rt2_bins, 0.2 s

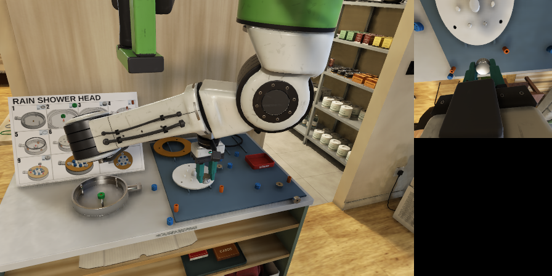R 629 -51 940, 0 0 -100, -2 -100 0, 31. Base. Camera -5 287 1463, 78 -41 -47, -43 -90 7

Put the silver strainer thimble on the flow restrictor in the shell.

0 141 164 128 128 128 128 185 128 128 128
